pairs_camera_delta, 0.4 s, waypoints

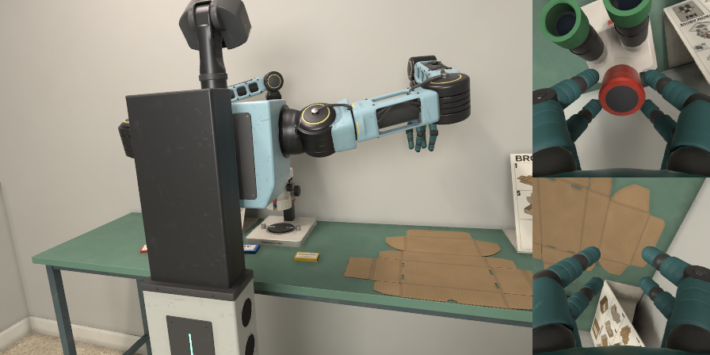R 457 -95 1107, 7 98 20, 6 -21 98, 40, tips 19 -28 131, 19 28 131, -19 28 131, -19 -28 131. L 38 -108 1313, 7 97 21, -78 -8 62, 43, tips 18 29 131, 19 -29 131, -19 -29 131, -19 29 131. Base. Camera 1262, -7 -98 -20

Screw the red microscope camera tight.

R: position x=+0 y=+0 z=+0 grip=+1 index index_x=+0 index_y=+0 index_z=+0 middle middle_x=+0 middle_y=+0 middle_z=+0 ring ring_x=+0 ring_y=+0 ring_z=+0 | L: position x=-5 y=-45 z=-10 grip=+1 thumb thumb_x=+0 thumb_y=+0 thumb_z=+0 index index_x=+0 index_y=-1 index_z=+0 middle middle_x=+0 middle_y=+0 middle_z=+0 ring ring_x=+0 ring_y=+0 ring_z=+0 | base forward=+0 left=+0 turn_left=+0.0
